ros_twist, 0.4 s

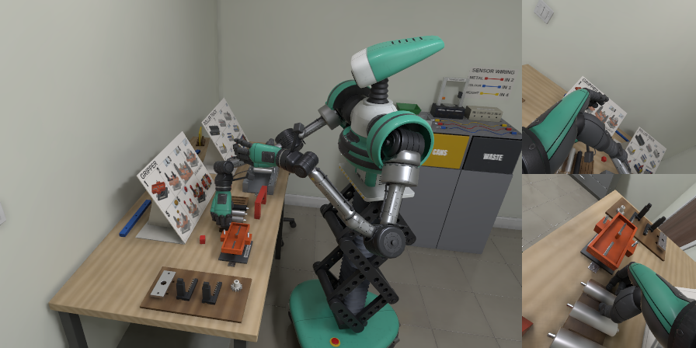R 542 24 866, -12 -17 -98, 26 95 -19, 16, tips 15 24 124, 15 67 125, 7 43 74, -10 40 66, -22 39 60. L 459 78 1226, 9 -99 -10, -100 -9 -2, 96, tips 15 12 123, 21 -106 124, 4 -106 125, -13 -107 122, -28 -104 102. Base. Camera 629 1160 1686, -16 -87 -47, -99 16 3

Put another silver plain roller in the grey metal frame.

right_twist: {linear: {x: 0.000, y: 0.000, z: 0.000}, angular: {x: 0.00, y: 0.00, z: 0.00}}
right_gripper: {position: 0.011}
right_thumb: {thumb_x: 0.000, thumb_y: 0.009, thumb_z: 0.000}
right_index: {index_x: 0.002, index_y: -0.016, index_z: -0.002}
right_middle: {middle_x: 0.000, middle_y: 0.000, middle_z: 0.000}
right_ring: {ring_x: 0.000, ring_y: 0.000, ring_z: 0.000}
right_little: {little_x: 0.000, little_y: 0.000, little_z: 0.000}
left_twist: {linear: {x: 0.000, y: 0.000, z: 0.000}, angular: {x: 0.00, y: 0.00, z: 0.00}}
left_gripper: {position: 0.096}
left_thumb: {thumb_x: 0.000, thumb_y: 0.000, thumb_z: 0.000}
left_index: {index_x: 0.000, index_y: 0.000, index_z: 0.000}
left_middle: {middle_x: 0.000, middle_y: 0.000, middle_z: 0.000}
left_ring: {ring_x: 0.000, ring_y: 0.000, ring_z: 0.000}
left_little: {little_x: 0.000, little_y: 0.000, little_z: 0.000}
cmd_vel: {linear: {x: 0.000, y: 0.000}, angular: {z: 0.000}}
